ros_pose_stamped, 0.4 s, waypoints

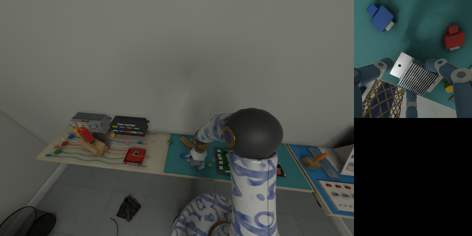R 358 215 51, 0 0 -100, 30 -95 0, 54, tips 0 -42 147, 28 13 149, -29 14 149. Base. Head 25 45. Camera 14 186 754, 64 30 -71, 42 -91 0
pose: {position: {x: 0.3582, y: 0.2149, z: 0.0513}, orientation: {x: 0.988, y: 0.154, z: -0.001, w: 0.000}}
gripper: {position: 0.0543}
thumb: {thumb_x: 0.0000, thumb_y: -0.0421, thumb_z: 0.1469}
index: {index_x: 0.0280, index_y: 0.0132, index_z: 0.1488}
middle: {middle_x: -0.0294, middle_y: 0.0137, middle_z: 0.1489}
base: {forward: 0.0000, left: 0.0000, turn_left: 0.000}
head: {pan: 0.438, tilt: 0.787}

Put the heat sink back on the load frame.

pose: {position: {x: 0.3881, y: 0.1601, z: 0.1007}, orientation: {x: 0.928, y: 0.372, z: -0.002, w: 0.001}}
gripper: {position: 0.0397}
index: {index_x: 0.0171, index_y: 0.0121, index_z: 0.1464}
middle: {middle_x: -0.0194, middle_y: 0.0129, middle_z: 0.1468}
base: {forward: 0.0000, left: -0.0001, turn_left: 0.000}
